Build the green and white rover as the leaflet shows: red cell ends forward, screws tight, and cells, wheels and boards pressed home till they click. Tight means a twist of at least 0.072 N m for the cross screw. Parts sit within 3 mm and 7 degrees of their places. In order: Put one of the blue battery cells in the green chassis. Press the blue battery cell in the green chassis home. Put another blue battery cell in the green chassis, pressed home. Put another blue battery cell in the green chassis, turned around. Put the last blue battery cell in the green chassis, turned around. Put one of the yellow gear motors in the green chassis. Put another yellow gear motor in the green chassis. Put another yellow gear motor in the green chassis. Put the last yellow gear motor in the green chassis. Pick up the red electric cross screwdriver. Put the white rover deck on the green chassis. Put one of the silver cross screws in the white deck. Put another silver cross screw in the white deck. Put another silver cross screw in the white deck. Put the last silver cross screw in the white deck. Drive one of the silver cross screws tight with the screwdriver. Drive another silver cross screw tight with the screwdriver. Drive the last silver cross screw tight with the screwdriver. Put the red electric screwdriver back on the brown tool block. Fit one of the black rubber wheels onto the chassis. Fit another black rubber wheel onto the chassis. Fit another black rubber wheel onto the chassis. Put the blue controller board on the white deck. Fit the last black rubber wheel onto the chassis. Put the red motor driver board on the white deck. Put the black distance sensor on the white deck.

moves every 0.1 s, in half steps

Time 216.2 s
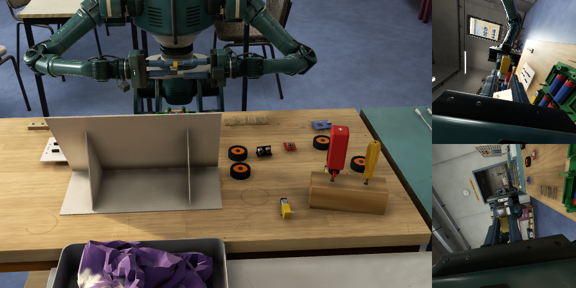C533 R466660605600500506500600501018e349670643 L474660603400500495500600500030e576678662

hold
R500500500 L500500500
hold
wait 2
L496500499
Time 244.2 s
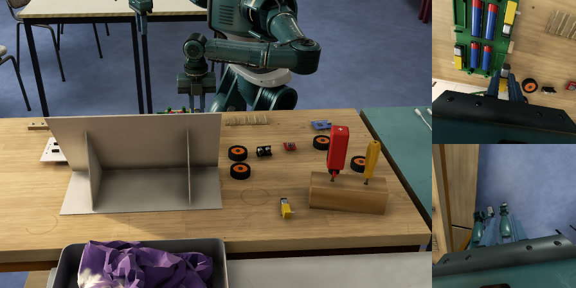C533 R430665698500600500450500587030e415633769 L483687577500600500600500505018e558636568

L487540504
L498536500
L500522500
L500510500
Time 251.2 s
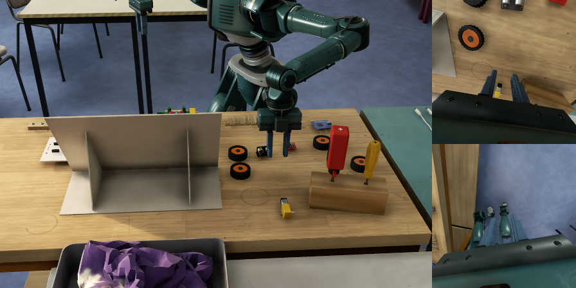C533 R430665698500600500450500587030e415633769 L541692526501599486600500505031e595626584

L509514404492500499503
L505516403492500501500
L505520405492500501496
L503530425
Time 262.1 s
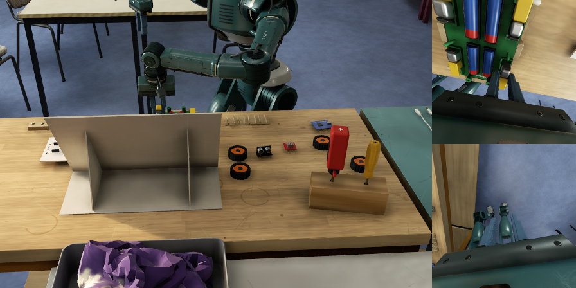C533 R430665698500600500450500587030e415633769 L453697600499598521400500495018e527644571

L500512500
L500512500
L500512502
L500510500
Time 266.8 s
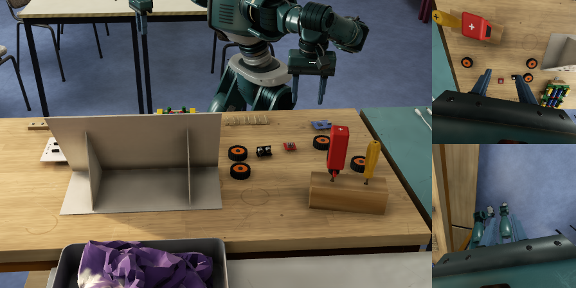C533 R430665698500600500450500587030e415633769 L558649525499600501401499513053e593626582

L562498426498502500504e465492478
L544500447e469492482
L524502470e482496489
L511502484498502498500e489498494
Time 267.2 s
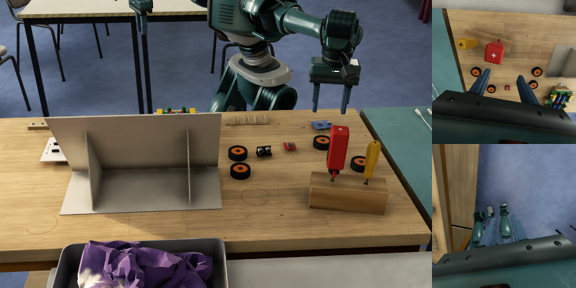C533 R430665698500600500450500587030e415633769 L568649514499600501401499514057e587625579

L509500485e487498494
L511500484e487498494
L513502484
L513500486
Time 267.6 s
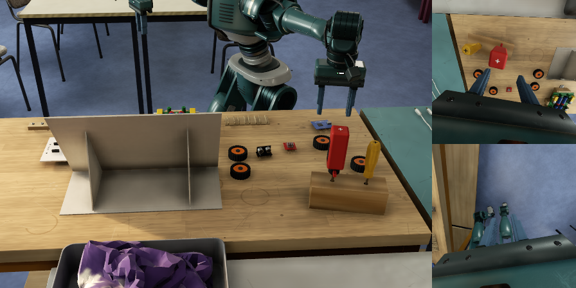C533 R430665698500600500450500587030e415632769 L570649510500600500401500515057e585625577

L510502488
L512502488
L513502486
L513502484
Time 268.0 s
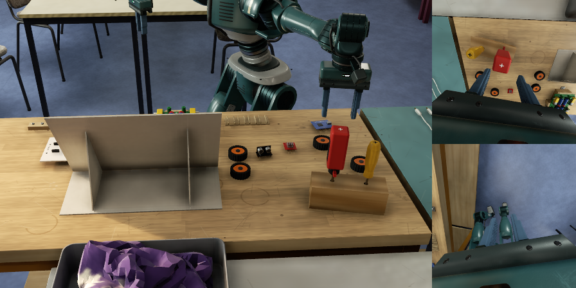C533 R430665698500600500450500587030e415631769 L573649508500600500401500515057e582625576

Re498504500 L506518487500502500500e504502503
Re499514496 L506530489
L503526494e513512508
L499510496
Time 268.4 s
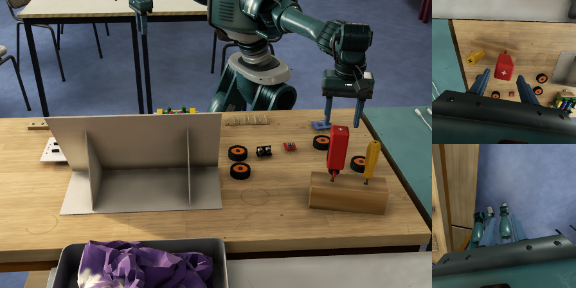C533 R430665698500600500450500587030e415633769 L574654506500600500401500516057e582626575

hold
hold
hold
hold
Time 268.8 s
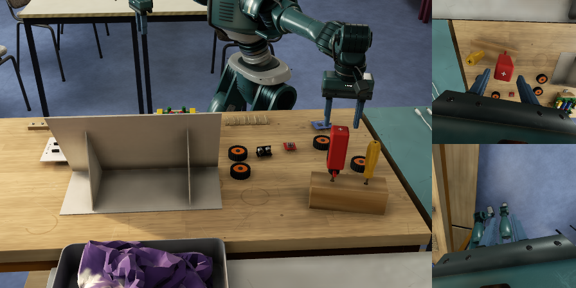C533 R430665698500600500450500587030e415633769 L574654505500600500401500515057e581626575

L500510500
L500524500
L500538502
L500548502
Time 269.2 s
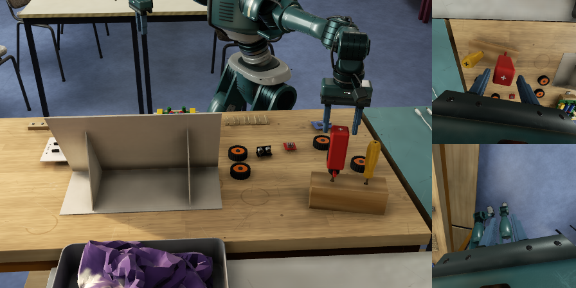C533 R430665698500600500450500587030e415633769 L574660506500600500401500515057e584624577

L502552502
L502550500
L502548498
L500544498
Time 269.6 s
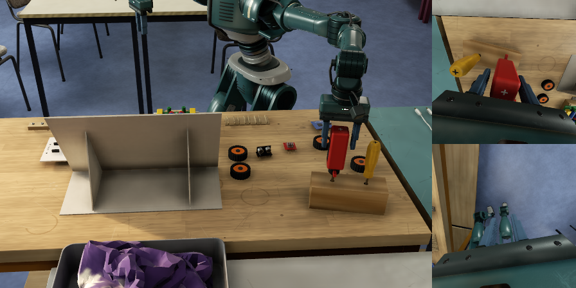C533 R430665698500600500450500587030e415633769 L575670506500600500401500515057e588621579

L500538500
L500528500
L500520500
L498514498498500500500
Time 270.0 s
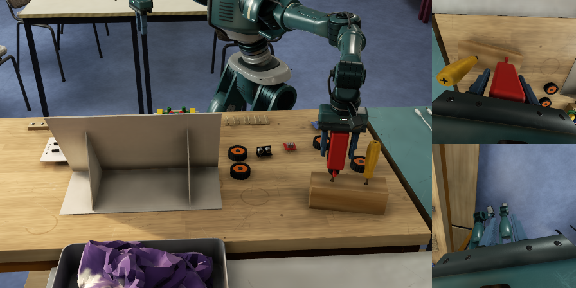C533 R430665698500600500450500587030e415633769 L574676506500600500401500515057e588621579

L498508500
hold
hold
hold
L500500498500500500460
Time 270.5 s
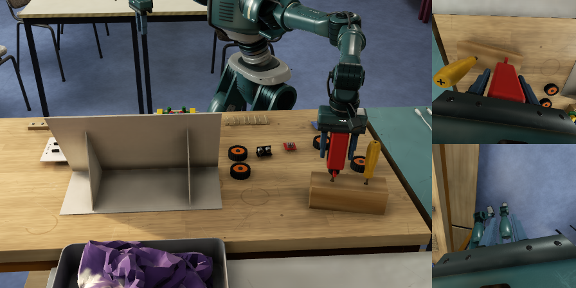C533 R430665698500600500450500587030e415633769 L574677506500600499401500515057e588621579

L500500500500500500460
L500500500500500500460
L500500500500500500460
L500500500500500500490
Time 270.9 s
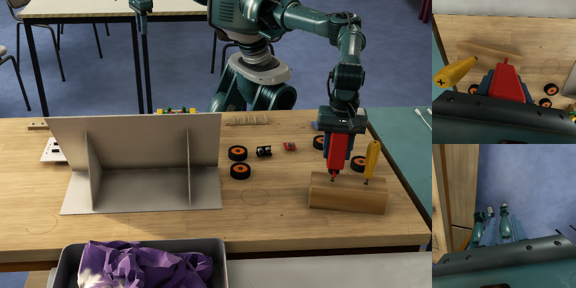C533 R430665698500600500450500587030e415633769 L574677505500600499401500515042e588621579

L500500500500500500490
L500500500500500500490
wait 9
Re498508498 L500492500e498516500
L500486500
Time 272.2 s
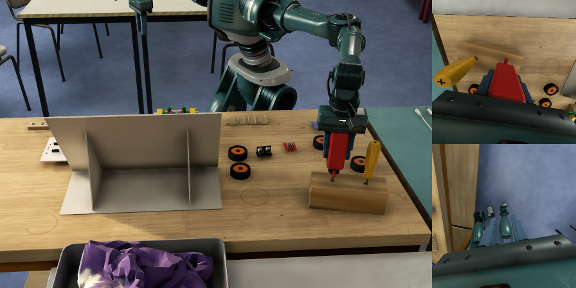C533 R430666698500600500450500587030e415633769 L574676505500600500401500515042e588622579

L502474500
L500464500
L500462502
L500462500
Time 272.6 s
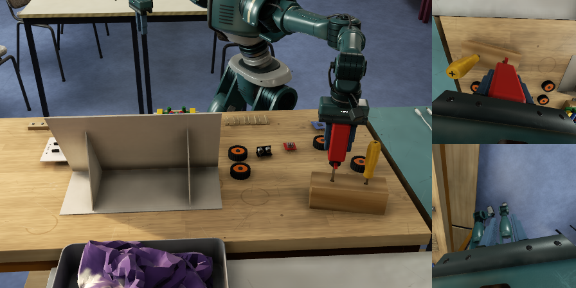C533 R430665698500600500450500587030e415634768 L574670506500600499401500515042e588623579

L502462500
L500466500
L500466502
L500466502
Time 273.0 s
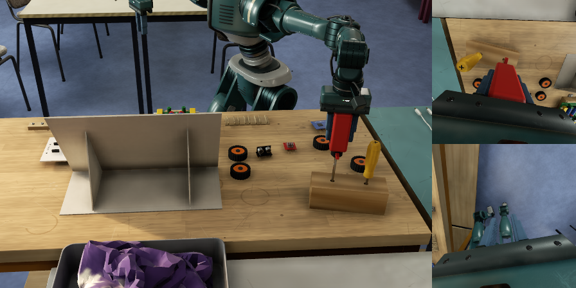C533 R430665698500600500450500587030e415634768 L574662506500600499401500515042e586624578

L500464500
L500468498
L500474498
L500480500e483514491
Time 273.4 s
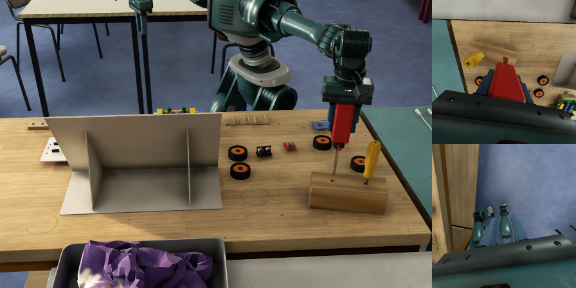C533 R430665698500600500450500587030e415634768 L574657505499600499401500515042e582628575

L500488502e494502497
Le500498500
hold
hold
hold
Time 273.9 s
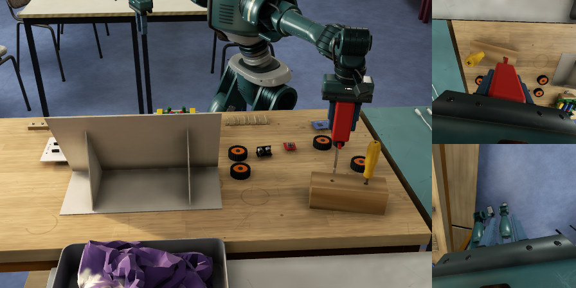C533 R430665698500600500450500587030e415634768 L575656505500600500401500515042e581628575

L497492508
L491486517
L484482532
L476482546
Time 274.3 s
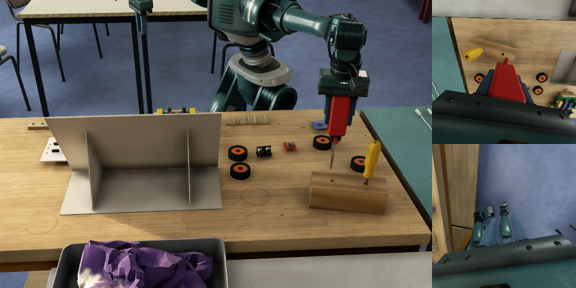C533 R430665698500600500450500587030e415634768 L572653510501600499401501515042e587622579

L465486563500502502500
L456492576500504502500
L450494585502504500500
L448494588502504500500
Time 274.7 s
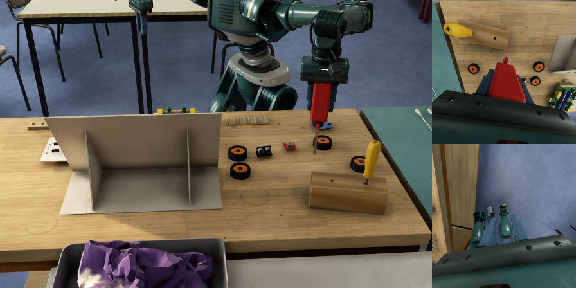C533 R430665698500600500450500587030e415634768 L563652525501600499402501518042e598614588

L445494590502504500500
L445494590502506502500e525492531
L444494588e520498522
L445494584502504500500
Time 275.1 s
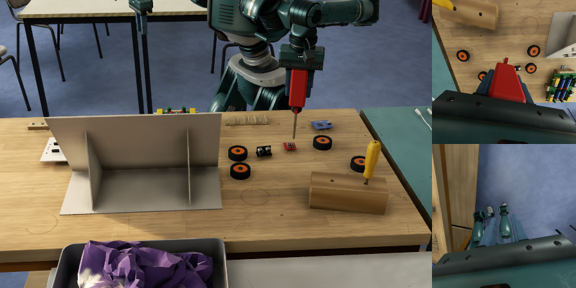C533 R430665698500600500450500587030e415634768 L552651543500600499402500521042e603611595

L445494584500506500500
L445496584500506500500
L445494584500504502500
L445494582502504502500
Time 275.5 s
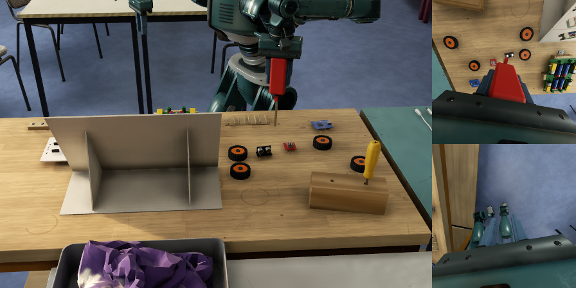C533 R430665698500600500450500587030e415633768 L541651561500600499403500524042e605610597

L445492582502506500500e489510484
L445492582502506500500e482514475
L445494584500506500500e479512472
L449494582e476494477
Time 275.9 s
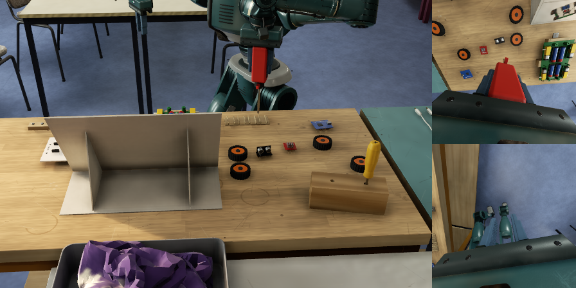C533 R430665698500600500450500587030e415633768 L529650578500600500404500528042e602612593

L459498570500504500500e476494477
L469496551
L483496527502502502500
L494498509
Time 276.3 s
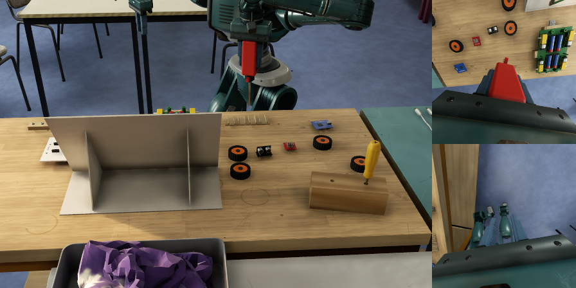C533 R430665698500600500450500587030e415634768 L524650587500600500404500529042e597612589

hold
hold
L498498500 B500500501
L494498499500502500500 B501498504
L492498497500504500500 B502496509
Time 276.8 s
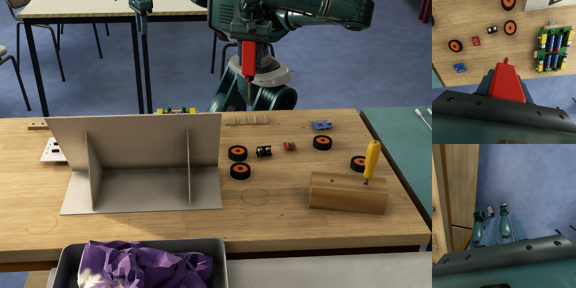C533 R430665698500600500450500587030e415634768 L524650587500600500404500529042e597612589

L489498496500506500500 B503495513
L485496495500508500500 B504494517
L485498493500508500500 B505493519
L485498493500508500500 B505492520
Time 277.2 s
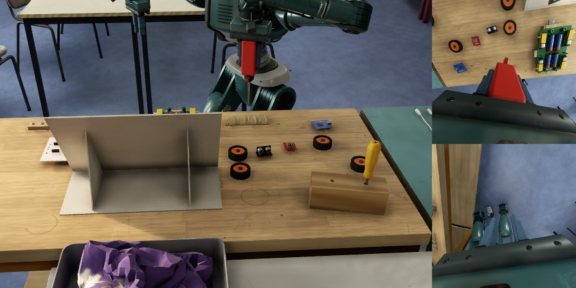C533 R428665695500600500446500584030e409634764 L524650587500600501405500530042e596615589

L483498493498508500500 B505492521
L485498493500508500500 B505492520
L487498494500506500500 B504493517
L489498496500506500500 B503495514
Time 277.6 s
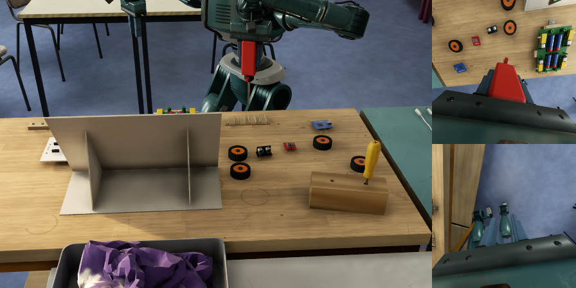C533 R425665691500600500441500581030e402634759 L524650587500600500404500530042e594620590

L492498499 B502497509
B501498505
hold
hold
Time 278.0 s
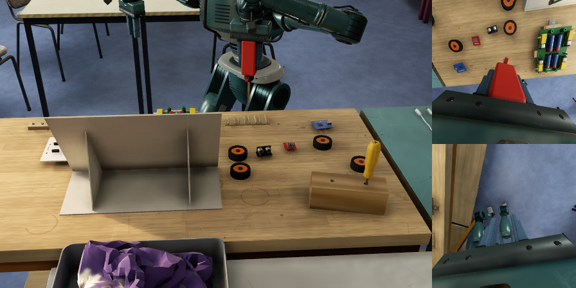C533 R424665689500600500440500580030e400634757 L524650587500600500404500529042e594622590

hold
hold
hold
hold
B501499503
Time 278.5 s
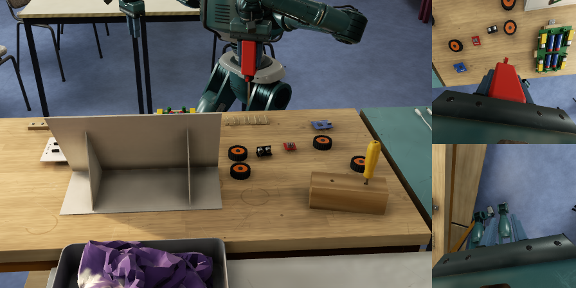C533 R424665689500600500440500580030e400634757 L524650587500600500404500529042e594622590

B502496510
B505492520
B508488531
B511485541
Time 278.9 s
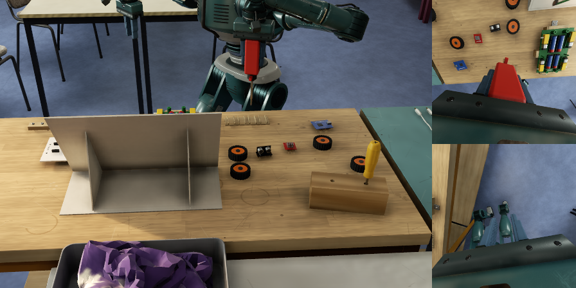C533 R422665686500600500436500577030e394634752 L527650589500600500403500524042e596622595

B513481550
B515478557
B518475565
B520473571
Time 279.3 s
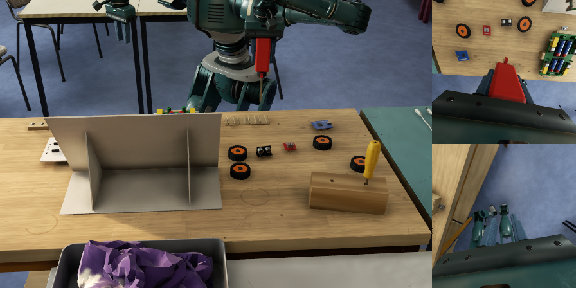C533 R416665673500600500424500565030e378634733 L535650594500600500400500508042e603622612

B521472576
B522471580
B523470583
B523469584
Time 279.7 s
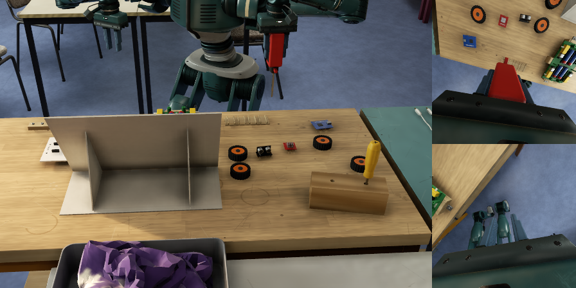C533 R411665652500600500411500546030e360634703 L545650604500600500401500485042e607622637

B522470581
B522471580
B521471578
B520472574
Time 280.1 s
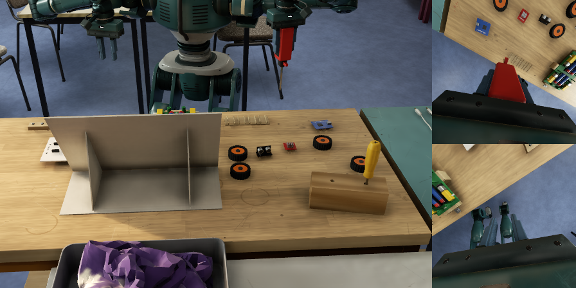C533 R411665632500600500403500524030e349634669 L553650616500600500407500462042e605622662

B519475568
B517478560
B514480553
B511483544
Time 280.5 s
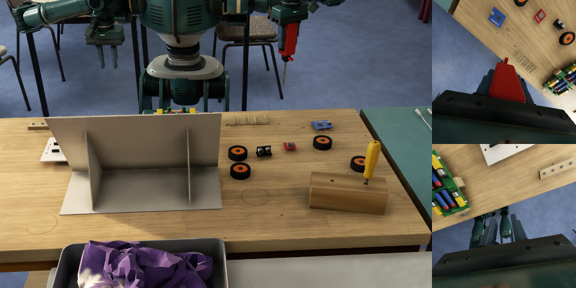C533 R414665616500600500400500506030e347634641 L556650626500600500416500446042e599622681

B509487534
B506491524
B503495514
hold
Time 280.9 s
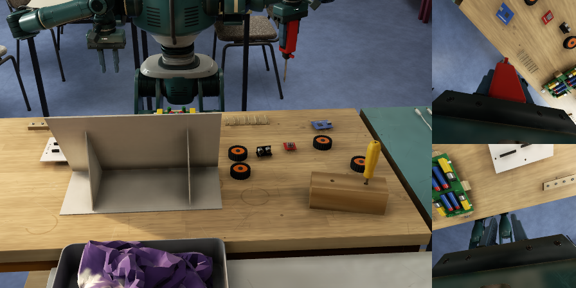C533 R416665609500600500400500498030e347634630 L557650631500600500420500440042e596622689

hold
hold
hold
hold
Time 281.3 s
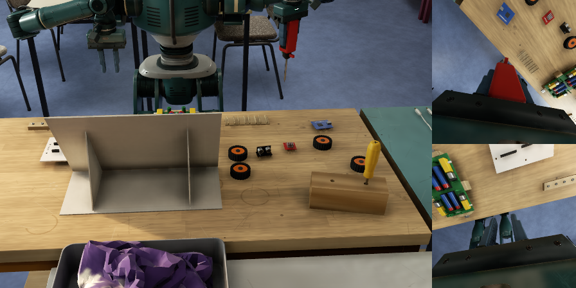C533 R416665609500600500400500498030e347634630 L558650631500600500420500440042e596622689

R495504493500508500500
R491508484500516500506e490492508
R484516475500526500500e488486512
R481520468500532500504e487484514 Le500500500
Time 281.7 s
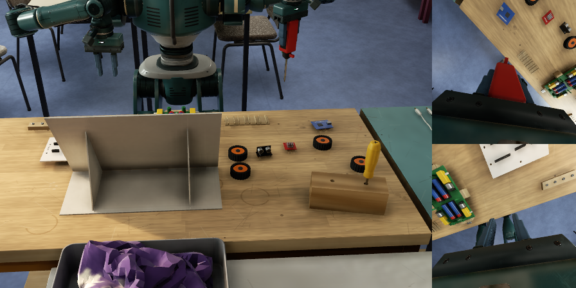C533 R414668605500600500401500512036e346632631 L557650631500600500420500440042e596623689

R480520464500536500500
R480518464500536500500
R478522466500536500500
R478524464500536500504
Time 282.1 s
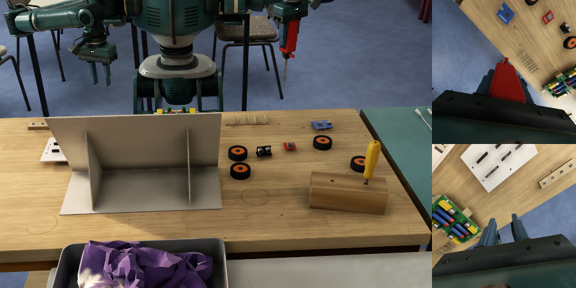C533 R409672598500600501407500537034e345632633 L557650631500600500420500440042e596622689

R480524464500536500500
R480522464498536500505
R480520464498536500500
R478520464500536502500
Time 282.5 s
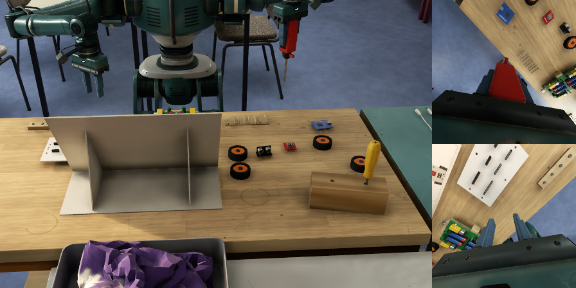C533 R405677590500600500420500560040e344634633 L557650631500600500420500440042e596622689

R478520464500536502500
R478520464500536500503
R478520464500536500500
R480522466500536500500
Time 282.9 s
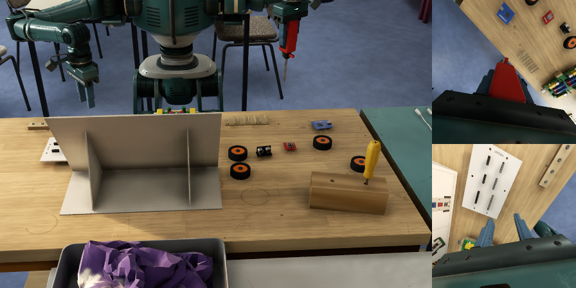C533 R400681582500600501439499579043e345636632 L557650631500600500420500440042e596622689

R479522468498536500500
R480520466498536500504
R478518466500536500500
R480520466500536500500
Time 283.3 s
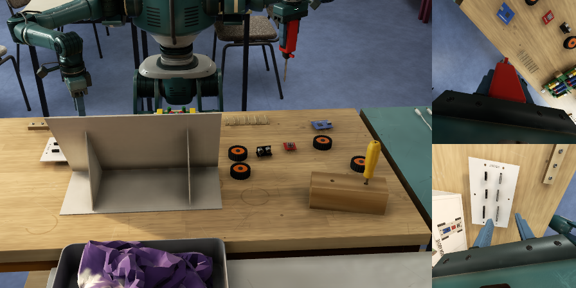C533 R396685575500600501462499592047e346637631 L557650631500600500420500440042e596622689

R480520466500536502500
R481520468498536502503
R484522473498536500500e505500495
R486528477500534500500
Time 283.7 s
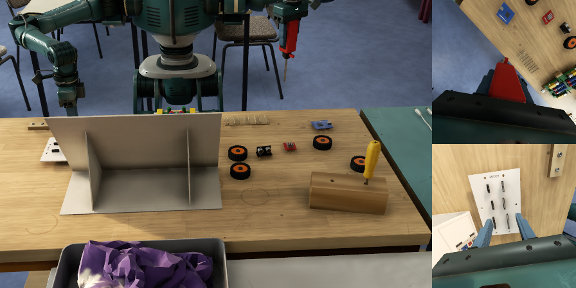C533 R392690569500600500487500599050e348639630 L557650631500600500420500440042e596622689

R487538479500522500500
R489550482500510500500
R492550488
R496542497
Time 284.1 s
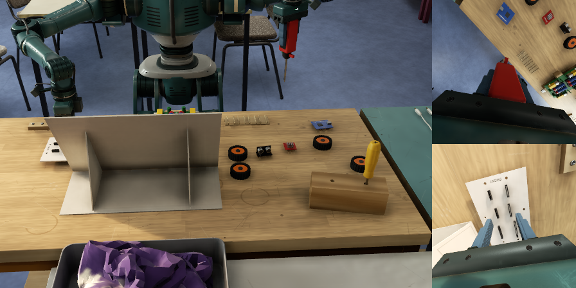C533 R390699566500600501495499600050e349642629 L557650631500600500420500440042e596622689

R498530500
R500522498
hold
hold
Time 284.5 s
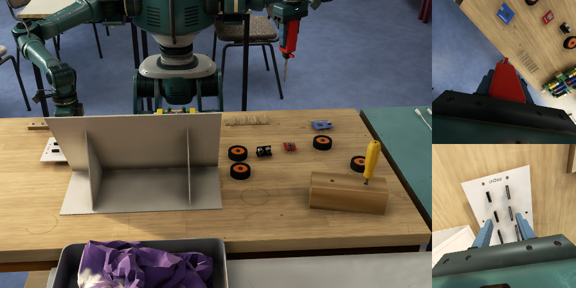C533 R390703566500600501495499600050e350643629 L558650631500600500420500440042e596622689

hold
R500500500
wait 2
R500510500
R500518500
R500524500
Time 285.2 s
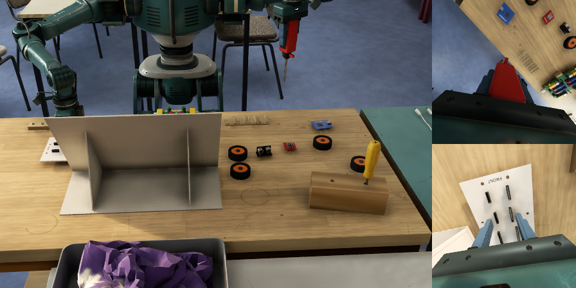C533 R391706566500600500495500600050e350644629 L557650631500600500420500440042e596622689

R498524500
hold
R500504500
R500500500
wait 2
R500500502500500500492
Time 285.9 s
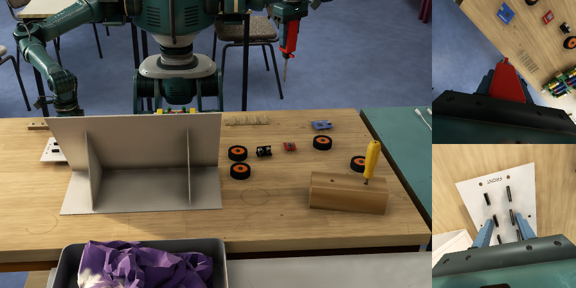C533 R390708566500600500494500600050e350645629 L557650631500600500420500440042e596622689

hold
R500500500500500500492
R500500500500500500492
hold
